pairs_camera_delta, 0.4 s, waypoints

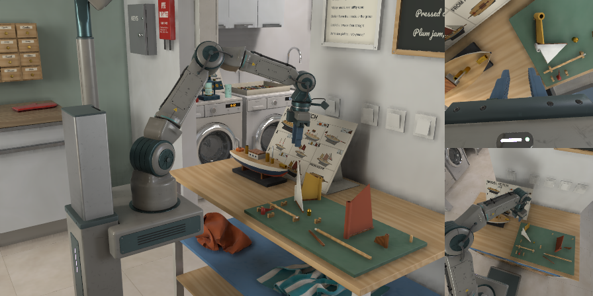R 272 -22 1675, -7 95 29, 13 30 -95, 32. Camera 671, 0 -96 -28

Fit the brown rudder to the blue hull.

position x=+47 y=+19 z=-90 rotation rx=-0.8 ry=-25.9 rz=-6.4
